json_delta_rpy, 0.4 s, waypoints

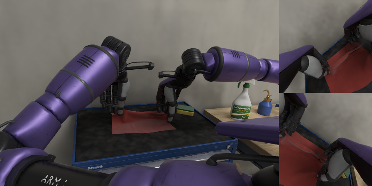R 818 135 26, 0 1 -100, 100 -5 0, 99, tips 26 21 217, 36 141 219, 7 150 219, -22 142 213, -48 145 191. L 820 378 62, 0 -2 -100, -99 12 0, 0, tips 26 -70 218, 36 -93 221, 7 -88 219, -22 -88 213, -48 -92 191. Camera 12 541 431, 90 -29 -32, -29 -96 5

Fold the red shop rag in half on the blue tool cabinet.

{"right": {"position": {"x": 3.9, "y": 0.3, "z": -3.2}, "rotation": {"roll": 0.2, "pitch": 0.4, "yaw": 0.8}, "grip": 0.58, "thumb": {"thumb_x": 0.0, "thumb_y": 1.0, "thumb_z": 0.0}, "index": {"index_x": 0.0, "index_y": -0.8, "index_z": 0.0}, "middle": {"middle_x": 0.0, "middle_y": 0.0, "middle_z": 1.0}, "ring": {"ring_x": 0.0, "ring_y": -2.0, "ring_z": 0.0}, "little": {"little_x": 0.0, "little_y": -2.1, "little_z": 0.0}}, "left": {"position": {"x": 0.4, "y": 0.2, "z": -0.3}, "thumb": {"thumb_x": 3.3, "thumb_y": -27.7, "thumb_z": -10.0}, "index": {"index_x": -1.5, "index_y": 17.7, "index_z": -6.5}, "middle": {"middle_x": 0.6, "middle_y": 5.2, "middle_z": -2.6}, "ring": {"ring_x": 0.0, "ring_y": 0.1, "ring_z": 0.0}, "little": {"little_x": 0.0, "little_y": -0.7, "little_z": 0.0}}}
